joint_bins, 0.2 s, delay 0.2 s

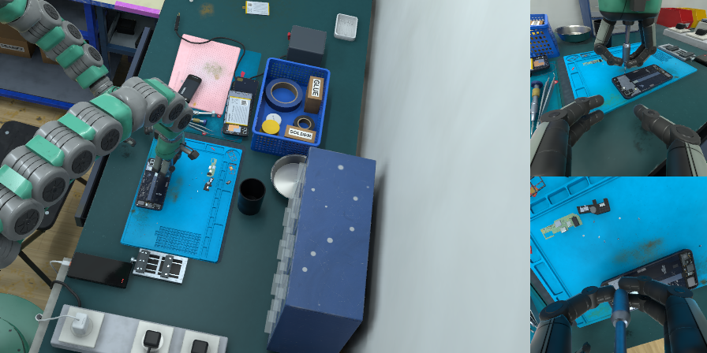R joints -18 21 -10 10 8 25 170, 672 167 43, 0 -1 -100, -72 -70 1, 3, tips 0 -12 130, 12 8 130, -12 9 131. L joints 17 15 30 26 21 14 -43, 611 279 51, 47 -72 -52, -84 -54 0, 40, tips 0 29 145, 12 -28 146, -12 -28 147. Camera 455 -762 1531, 26 48 -84, 95 -29 13

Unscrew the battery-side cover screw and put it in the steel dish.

128 128 128 128 128 128 128 0 128 128 128 128 128 128 128 128 128 128 128 128 128 128 128 128 81 128 128 128 128 128 128 128 128 128
